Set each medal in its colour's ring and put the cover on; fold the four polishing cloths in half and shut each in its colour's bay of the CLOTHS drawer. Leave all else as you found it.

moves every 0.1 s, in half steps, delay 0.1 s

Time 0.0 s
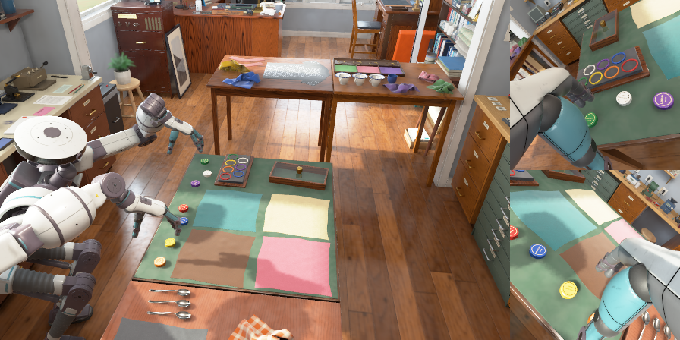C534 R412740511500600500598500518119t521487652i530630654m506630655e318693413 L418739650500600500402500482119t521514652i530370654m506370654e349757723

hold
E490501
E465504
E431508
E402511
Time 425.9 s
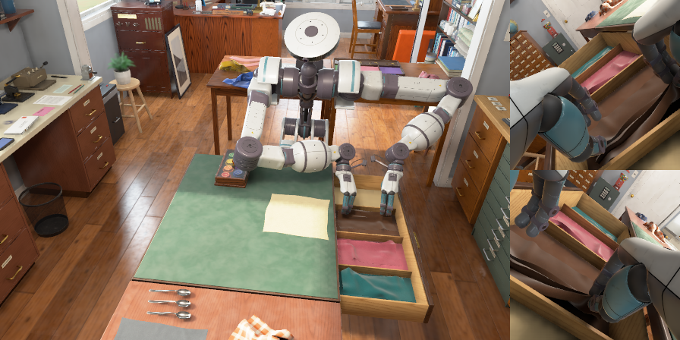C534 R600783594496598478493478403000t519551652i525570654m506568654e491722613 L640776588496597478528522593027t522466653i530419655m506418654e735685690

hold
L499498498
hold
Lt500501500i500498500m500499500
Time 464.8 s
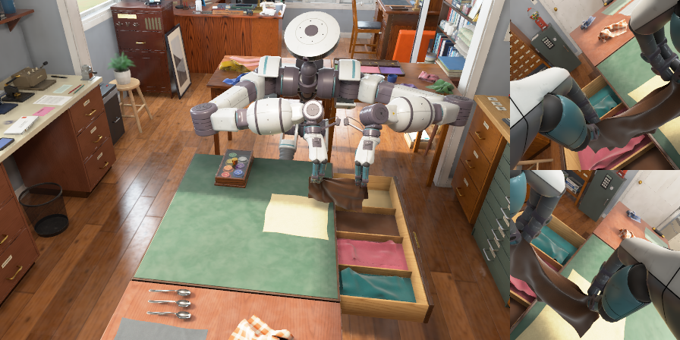C534 R561722569499600497497497400000t521552652i528570654m507566653e449687622 L600721563499600496524504597000t517445650i526431654m504431654e711683636

R555504536e542494475 L557504535
R553502536e544496476 L555502536
R553502536e549498476 L553500536
R550504533e548498479 L549500531
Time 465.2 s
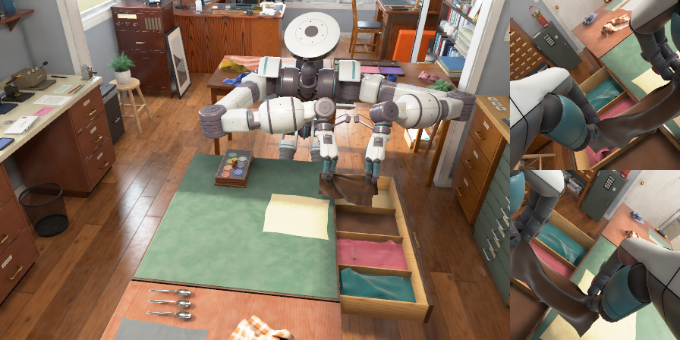C534 R572723577499600497497497400000t521552652i528570654m507566653e458686617 L612722571499600496524504597000t517445650i526431654m504431654e720683649

R533504520 L531502521
hold
hold
hold
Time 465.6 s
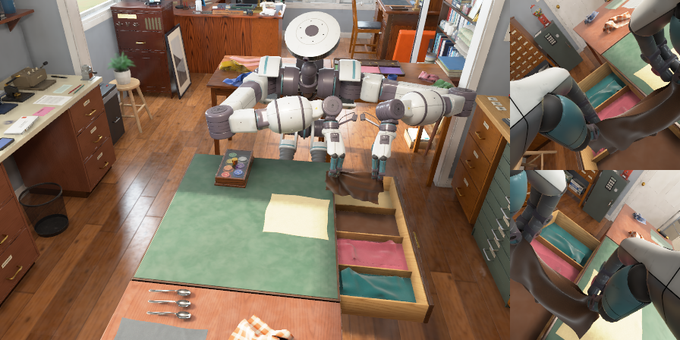C534 R578724581499600497497497400000t521552652i528570654m507566653e464686614 L617722574499600496524504597000t517445650i526431654m504431654e725683658

hold
hold
R503498501 L503500501
L503500501
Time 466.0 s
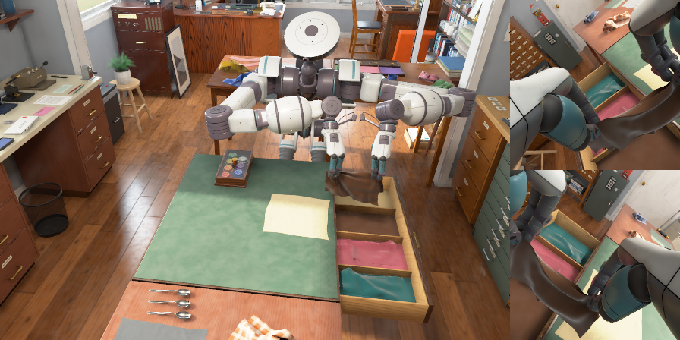C534 R578724581499600497497497400000t521552652i528570654m507566653e464686614 L617722574499600496524504597000t517445650i526431654m504431654e725683657

hold
hold
hold
hold
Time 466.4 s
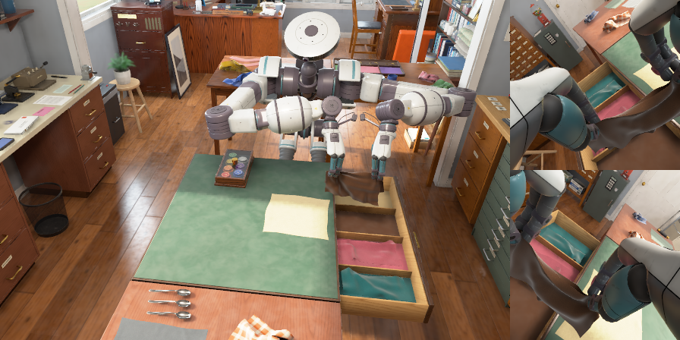C534 R578724581499600497497497400000t521552652i528570654m507566653e464686614 L617722574499600496524504597000t517445650i526431654m504431654e725683658

hold
hold
R522500515 L522500513
R546502528e546494481 L544500529
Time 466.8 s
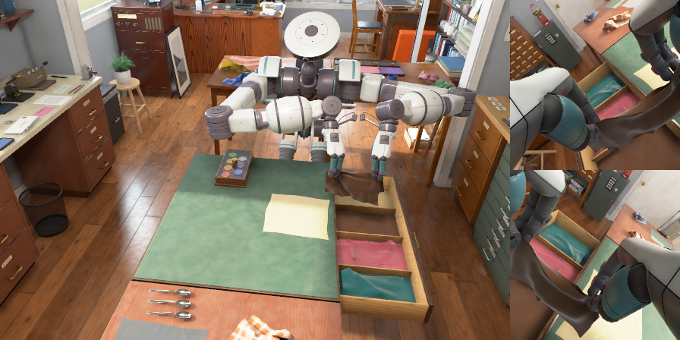C534 R578724581499600497497497400000t521552652i528570654m507566653e464686614 L617722575500600497524503597000t517445650i526431654m504431654e725683658

R560502538e552464479 L558500537
R560502536e551452482 L557502535
R553504534e548450485 L552504533
R547512530e547454488 L547510532
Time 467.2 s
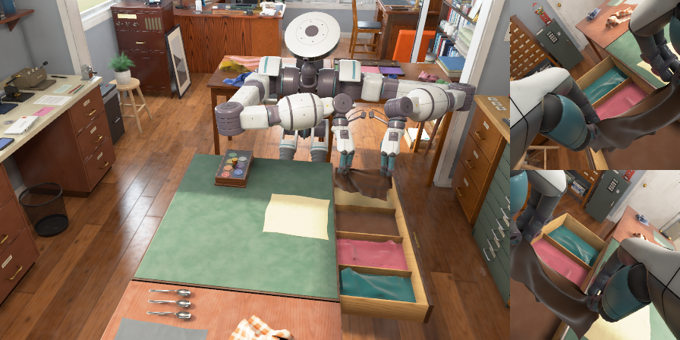C534 R590724588499600497497497400000t521552652i528570654m507566653e474680610 L629723582499600496524504597000t517445650i526431654m504431654e730682672

R539518526e541474490 L542514530
R532528525 L539520526
R525540523 L531528521
R519548517 L523536517
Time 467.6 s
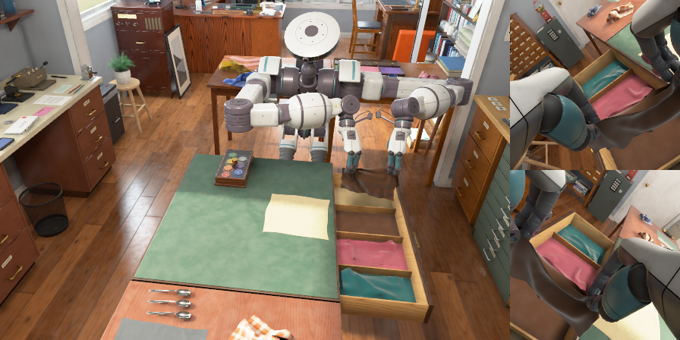C534 R598729594499600497497497400000t521552652i528570654m507566653e483675608 L638726588499600496524504597000t517445650i526431654m504431654e734682686

R511556513e513528495 L515548514
R503560509 L511556513
R499560509 L506560511
R497560510 L503560509
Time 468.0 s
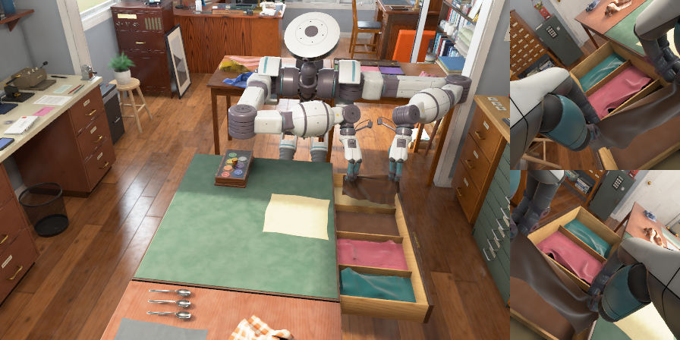C534 R600741596499600497497497400000t521552652i528570654m507566653e487682607 L641736591500600497524503597000t517445650i526431654m504431654e735682693

R498562507e503534501 L500562511
R501560504e504528501 L499560509
R501552504e504526501 L500552506
R500542506e504520501 L501544504
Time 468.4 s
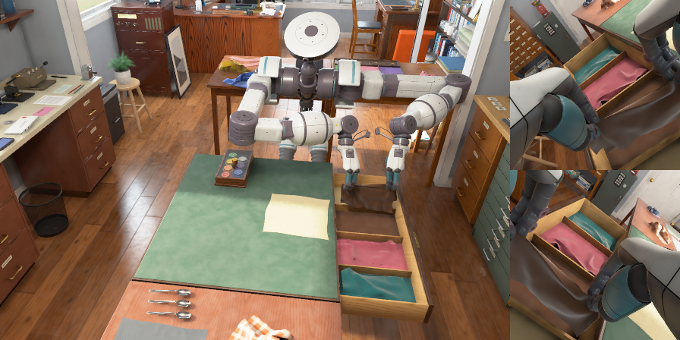C534 R600753598499600497497497400000t521552652i528570654m507566653e487689607 L641749592500600497524503597000t517445650i526431654m504431654e735682694

R502528506e504516501 L501528502
R501518504 L501518502
R501510502 L501510502
hold
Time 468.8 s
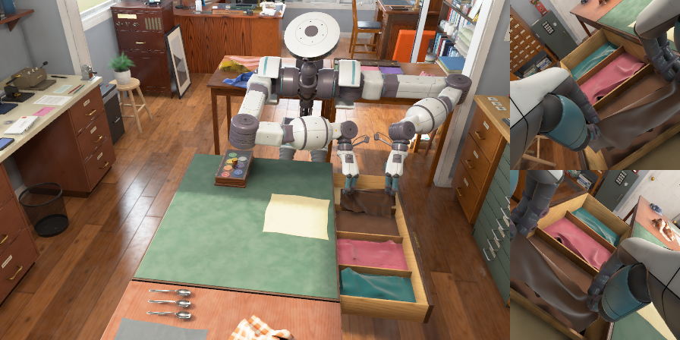C534 R600759599499600497497497400000t521552652i528570654m507566653e488693607 L641755593499600497524503597000t517445650i526431654m504431654e735682694

hold
hold
hold
hold
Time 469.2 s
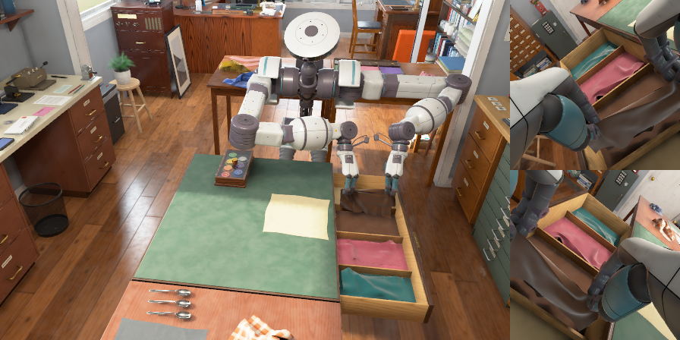C534 R600759599499600497497497400000t521552652i528570654m507566653e488693607 L641755593499600497524504597000t517445650i526431654m504431654e735682694

R499500498 L499498498
hold
L497500499
hold
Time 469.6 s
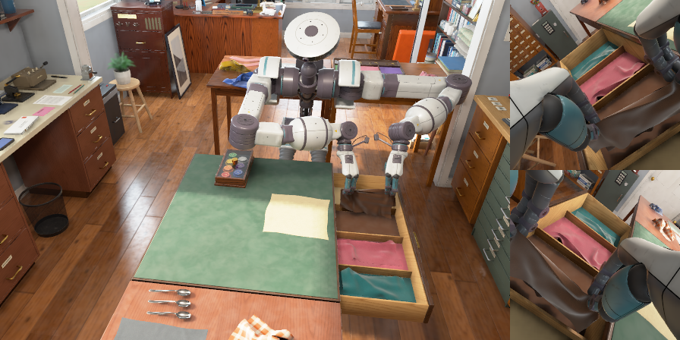C534 R600759598499600497497497400000t521552652i528570654m507566653e488693607 L641755593500600496524504597000t517445650i526431654m504431654e735682694

hold
hold
hold
hold
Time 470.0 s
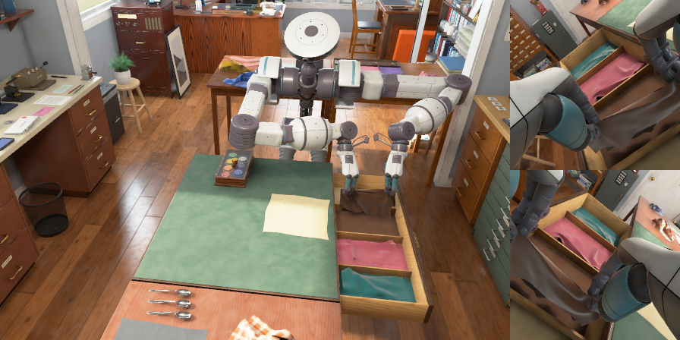C534 R600759598499600497497497400000t521552652i528570654m507566653e488693607 L641755593500600496524504597000t517445650i526431654m504431654e735683693

hold
hold
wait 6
R499506496 L502508499
R495512493 L501518497
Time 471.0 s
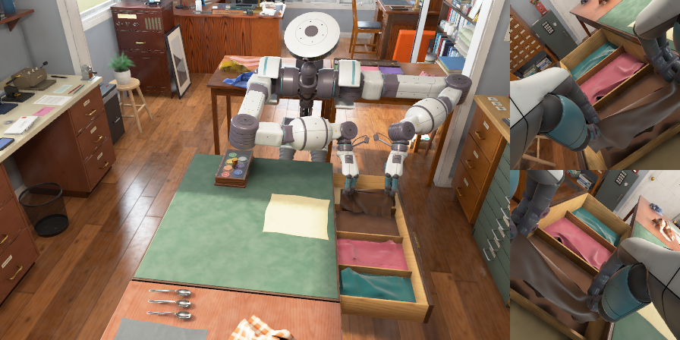C534 R600759598499600497497497400000t521552652i528570654m507566653e488693607 L641755593500600496524504597000t517445650i526431654m504431654e735683693

R495516493 L500524494
R497514492 L497524491
R499514490 L498520488
R498512488 L497518486
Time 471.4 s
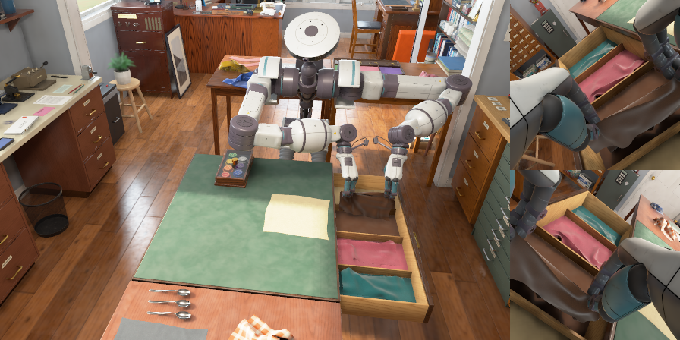C534 R599762597499600497497497400000t521552652i528570654m507566653e487695607 L641759592500600497524503597000t517445650i526431654m504431654e735683692

R498512488 L498516484
R498510488 L498516482
R498510488 L498514482
R498510488 L498514484
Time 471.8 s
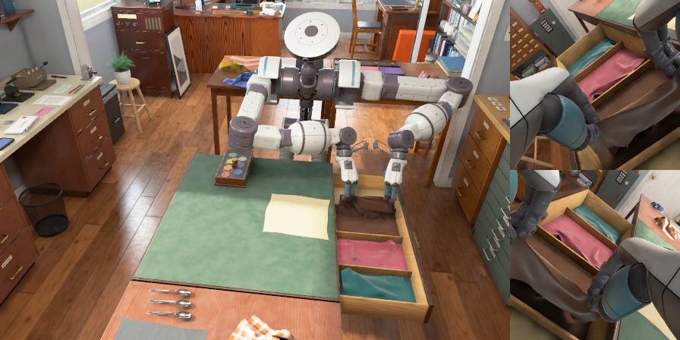C534 R599764594499600497497497400000t521552652i528570654m507566653e486696608 L640763588500600497524503597000t517445650i526431654m504431654e734685688

R498510488 L500516487
R498508488e500496500 L500518489
R499508490 L501518491
R500508494 L500518494
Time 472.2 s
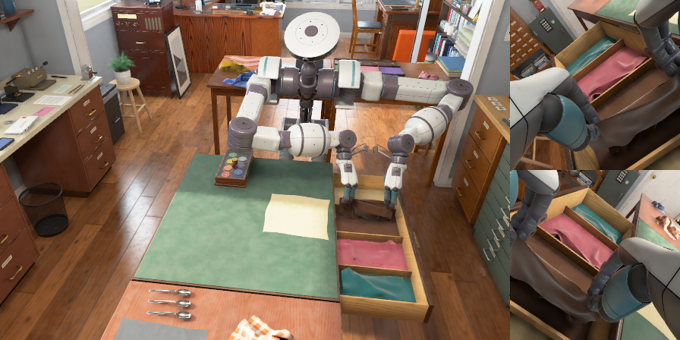C534 R598766592499600497497497400000t521552652i528570654m507566653e486696608 L640766585499600497524503597000t517445650i526431654m504431654e734686684

R500510500 L499518503
R501508504 L500516511
R501506510 L502514516
R501504515 L502514516
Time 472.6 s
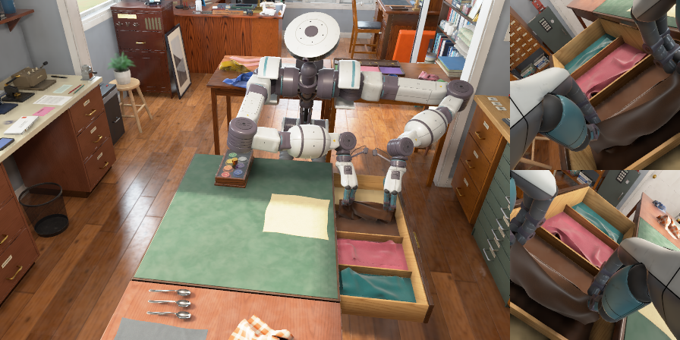C534 R598768591499600497497497400000t521552652i528570654m507566653e486697608 L640770585500600497524503597000t517445650i526431654m504431654e734686684

R503502514 L502514516
R503502509 L501510515
L501506508
R501500502
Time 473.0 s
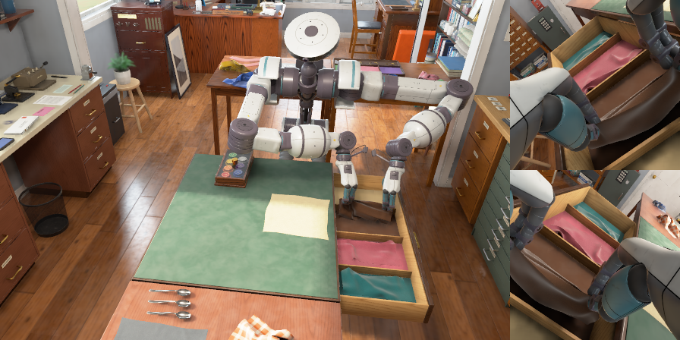C534 R599769594499600497497497400000t521552652i528570654m507566653e487698608 L640772589500600496524504597000t517445650i526431654m504431654e734686686

hold
hold
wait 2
R497504491 L499502492
R495508480 L500506483
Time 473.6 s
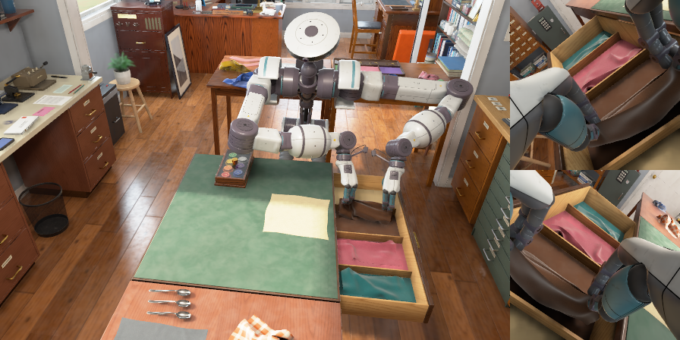C534 R599769594499600497497497400000t521552652i528570654m507566653e487698608 L640773589500600496524504597000t517445650i526431654m504431654e734686686

R495510474e492496501 L498508477
R497510473 L497506473502500499500
R498510475502500499500 L495504474
R498510477 L496506476
